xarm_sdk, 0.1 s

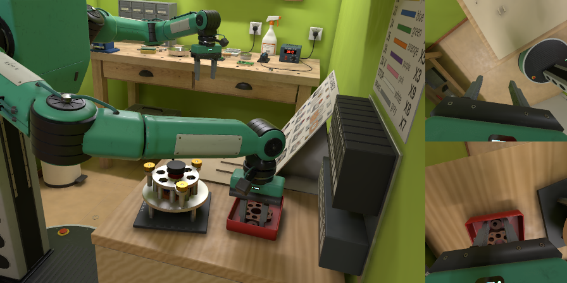R 745 -220 19, 0 0 -100, -100 7 0, 33. L 470 429 184, 0 0 -100, -70 -71 0, 60. Camera 766 -878 503, -17 90 -41, 98 21 6
right.set_servo_cartesian([744.5, -220.2, 18.6, -180.0, -0.1, -94.1])
right.set_gripper_position(254)
left.set_servo_cartesian([470.3, 429.0, 183.6, 179.9, 0.1, -44.8])
left.set_gripper_position(467)

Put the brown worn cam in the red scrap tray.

right.set_servo_cartesian([744.5, -220.2, 22.7, -179.9, 0.0, -94.1])
right.set_gripper_position(301)
left.set_servo_cartesian([470.2, 428.9, 183.6, 179.9, 0.1, -44.8])
